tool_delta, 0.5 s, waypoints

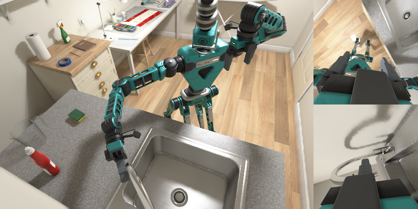R -156 614 231, 33 25 -91, -8 97 24, 0. L 316 465 653, 0 100 0, -94 0 -35, 94. Camera 1752, -5 73 68, 100 7 0

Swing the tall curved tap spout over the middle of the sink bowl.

R450501497500502500501 L500500500
